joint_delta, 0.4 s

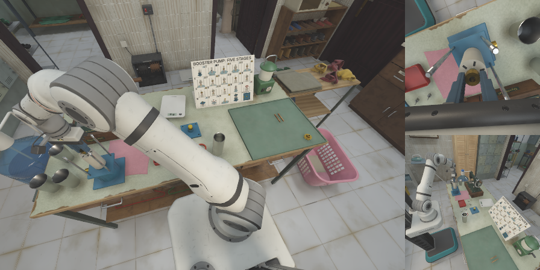R joints -52 41 80 0 59 -111, 451 494 245, 0 0 -100, 30 95 0, 24. Torso joints 580. Base. Camera -7 129 801, 56 -17 -81, -30 -96 0

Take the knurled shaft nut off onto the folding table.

R500477477500546500476 B500500500
